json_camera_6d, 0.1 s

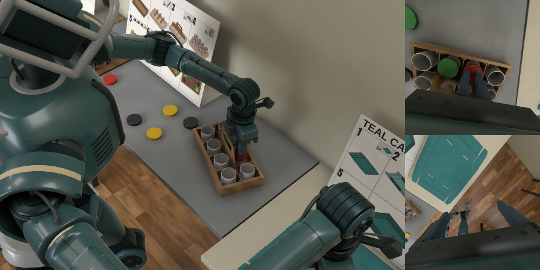R 196 246 843, -1 69 73, 8 73 -68, 110. L 106 37 1409, 0 68 73, 33 69 -65, 14. Base. Camera 1124, 1 -69 -73
{"right": {"position": [0.196, 0.246, 0.843], "rotation": [0.997, -0.050, 0.058, 0.076, 0.726, -0.684], "gripper": 0.110}, "left": {"position": [0.106, 0.037, 1.409], "rotation": [0.944, -0.239, 0.226, 0.329, 0.689, -0.646], "gripper": 0.014}, "base": [0.000, 0.000, 0.000]}

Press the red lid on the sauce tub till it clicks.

{"right": {"position": [0.196, 0.246, 0.843], "rotation": [0.997, -0.050, 0.058, 0.076, 0.726, -0.683], "gripper": 0.110}, "left": {"position": [0.106, 0.022, 1.393], "rotation": [0.945, -0.239, 0.225, 0.328, 0.689, -0.646], "gripper": 0.014}, "base": [0.000, 0.000, 0.000]}
